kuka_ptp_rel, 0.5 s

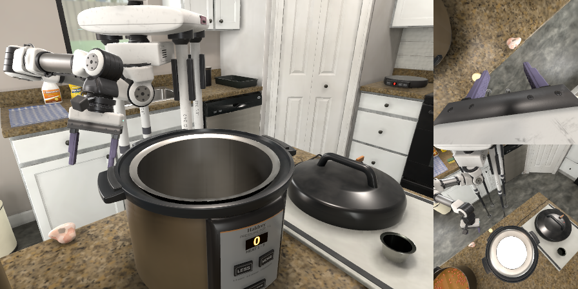R joints 48 110 -80 118 -88 91 54, 704 76 162, 32 -14 -94, 27 -93 23, 73. Torso joints 663. Camera 1226 447 436, -91 -13 -38, -14 99 -1

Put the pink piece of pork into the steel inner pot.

PTP_REL {A1 -0.63, A2 -1.17, A3 -5.80, A4 1.03, A5 -8.33, A6 -2.70, A7 21.56}
